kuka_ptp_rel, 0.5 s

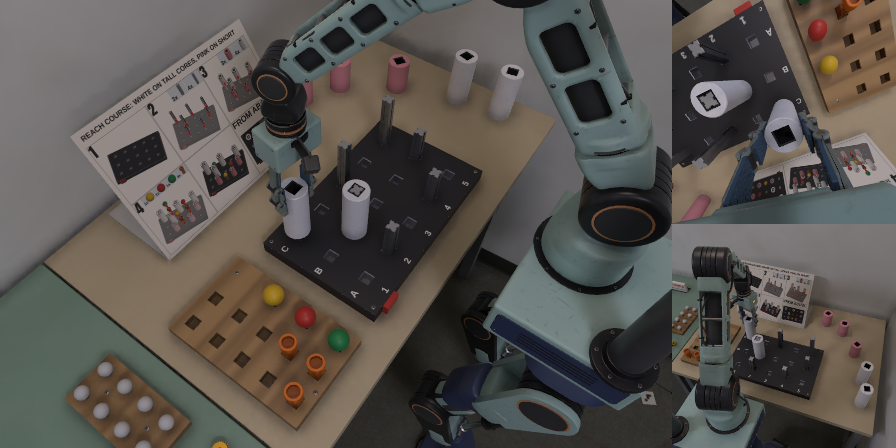R joints -15 31 3 104 -2 45 28, 494 143 162, 0 0 -100, 16 99 0, 50. Torso joints 400. Camera 84 574 929, 33 -46 -82, -80 -59 0

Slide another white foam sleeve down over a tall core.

PTP_REL {A1 -0.11, A2 2.48, A3 -0.15, A4 0.28, A5 -0.14, A6 -2.62, A7 0.14}
GRIP(61.8)
